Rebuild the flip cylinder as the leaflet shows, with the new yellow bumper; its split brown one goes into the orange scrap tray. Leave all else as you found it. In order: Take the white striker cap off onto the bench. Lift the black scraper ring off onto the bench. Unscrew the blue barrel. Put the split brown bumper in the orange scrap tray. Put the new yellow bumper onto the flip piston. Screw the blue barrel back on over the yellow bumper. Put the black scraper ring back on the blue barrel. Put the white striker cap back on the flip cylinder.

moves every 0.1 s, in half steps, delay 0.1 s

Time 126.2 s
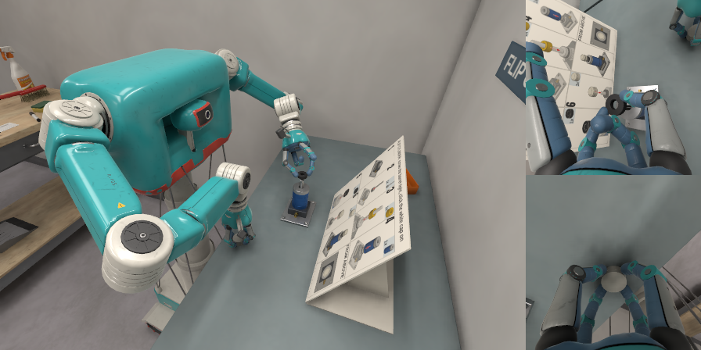C536 R479652384500600500414500551031t500478624i523500624m500523624r479500624e449587319 L527618414519566427404498473025t500521623i598500606m500482625r517500579e524607520

Rt500515493i479500490m500480490r521500489
Rt500519490i473500485m500474486r527500485
R497488501 L497502501
R497472501r525500486 L499510502501500498500
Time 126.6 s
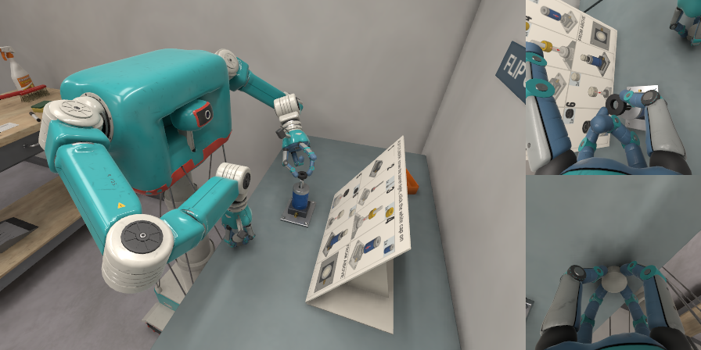C536 R479651384500600500414500551028t500480623i522500623m500521623r481500623e449586319 L527618414519566427404498473025t500521623i598500606m500482625r517500579e524607520

R499450502t500517491 L499518502
R499430502e510456491 L499520502
R499416502 L498522499
R497412501 L498524499
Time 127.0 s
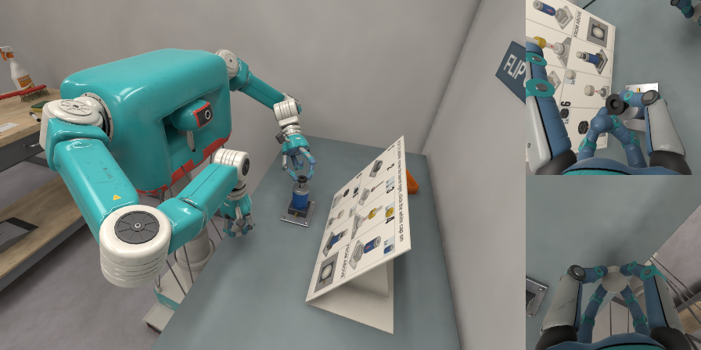C536 R479638384500600500414500551028t500480623i522500623m500521623r481500623e450578317 L527623414520566428404499473025t500521623i598500606m500482625r517500579e523610521

R497416501 L499524502
R497428501 L499518502
R499444502 L499510502
R497460501
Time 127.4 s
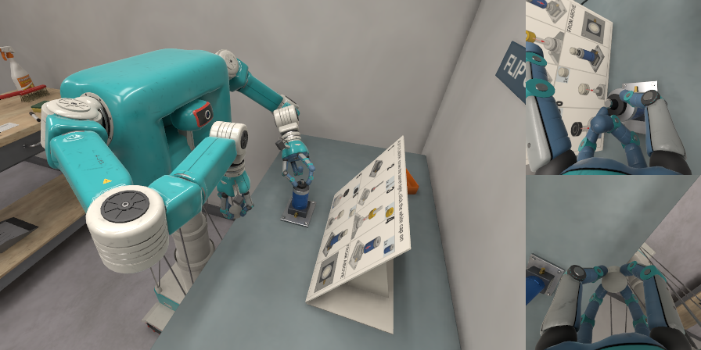C536 R479623384500600500414500551028t500480623i522500623m500521623r481500623e452569316 L527627414520566428404499473025t500521623i598500606m500482625r517500579e521611522

R498476499
R498490499
R499496502
hold
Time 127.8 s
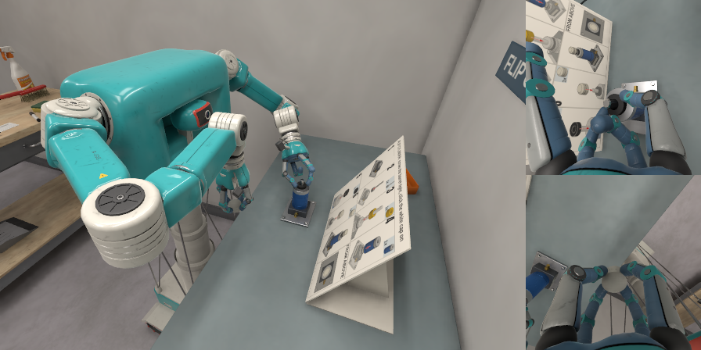C536 R479620384500600500414500551028t500480623i522500623m500521623r481500623e452567316 L527627414520566428404499473025t500521623i598500606m500482625r517500579e521611522

hold
hold
L498498499t500504500m500494500
Lt500507500m500495500
